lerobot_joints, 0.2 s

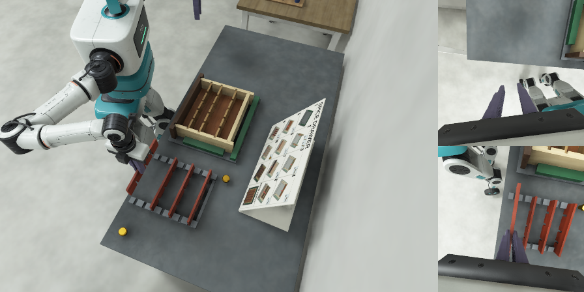R joints 85 125 -71 129 -79 99 -68, 186 -499 137, 1 -1 -100, 96 -29 1, 7. L joints -39 110 61 125 115 -97 47, 331 301 197, 0 0 -100, -9 -100 0, 34. Torso joints 356. Base. Camera 483 -911 1021, -2 50 -86, 100 4 0
{"right_j1.pos": 84.9, "right_j2.pos": 125.2, "right_j3.pos": -71.0, "right_j4.pos": 129.1, "right_j5.pos": -78.6, "right_j6.pos": 99.1, "right_j7.pos": -67.7, "right_grip.pos": 5, "left_j1.pos": -38.5, "left_j2.pos": 110.4, "left_j3.pos": 60.7, "left_j4.pos": 125.0, "left_j5.pos": 114.8, "left_j6.pos": -96.6, "left_j7.pos": 47.3, "left_grip.pos": 27, "t1.pos": 355.9, "forward.pos": 0.0, "left.pos": 0.0, "turn_left.pos": 0.0}

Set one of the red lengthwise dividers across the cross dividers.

{"right_j1.pos": 78.3, "right_j2.pos": 118.7, "right_j3.pos": -61.1, "right_j4.pos": 130.8, "right_j5.pos": -73.4, "right_j6.pos": 100.3, "right_j7.pos": -65.0, "right_grip.pos": 0, "left_j1.pos": -38.1, "left_j2.pos": 110.6, "left_j3.pos": 61.0, "left_j4.pos": 124.7, "left_j5.pos": 115.3, "left_j6.pos": -97.1, "left_j7.pos": 47.3, "left_grip.pos": 27, "t1.pos": 351.1, "forward.pos": 0.0, "left.pos": 0.0, "turn_left.pos": 0.0}
